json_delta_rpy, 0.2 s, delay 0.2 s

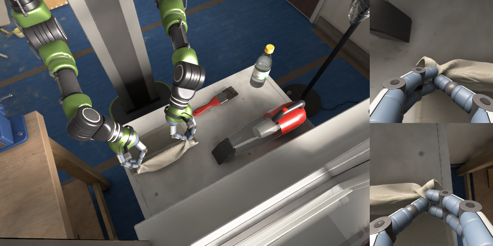R 556 -149 881, 36 -4 -93, 0 -100 5, 0, tips 0 -12 144, 12 0 145, -12 3 144. L 552 55 881, 35 6 -93, 4 -100 -5, 0, tips 0 12 143, 12 1 146, -12 0 145. Camera 866 -78 1633, -43 18 -89, 46 89 -5

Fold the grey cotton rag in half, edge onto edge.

{"right": {"position": {"x": -35.8, "y": 0.8, "z": -11.4}, "rotation": {"roll": -4.5, "pitch": 3.5, "yaw": -1.0}}, "left": {"position": {"x": -35.7, "y": -1.8, "z": -10.6}, "rotation": {"roll": 4.1, "pitch": 3.4, "yaw": 1.0}}}
